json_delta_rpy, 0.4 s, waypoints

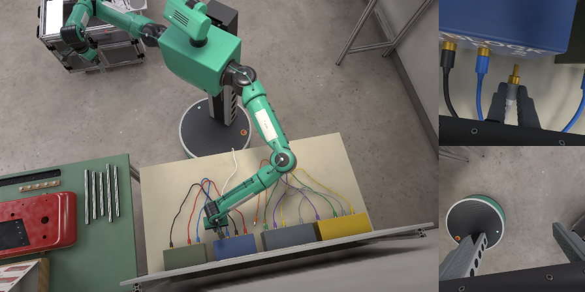R 347 -434 375, 0 0 -100, 0 -100 0, 110. L 664 468 67, 22 20 -96, 67 -74 0, 15. Base. Camera 728 568 1546, -28 -21 -94, -53 84 -3

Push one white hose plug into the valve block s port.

{"right": {"position": {"x": 0.2, "y": -0.1, "z": -0.1}, "rotation": {"roll": 0.0, "pitch": -0.1, "yaw": 0.0}}, "left": {"position": {"x": 0.0, "y": 0.8, "z": 0.0}, "grip": 0.00}, "base": {"forward": 0.1, "left": 0.2, "turn_left": 0.0}}
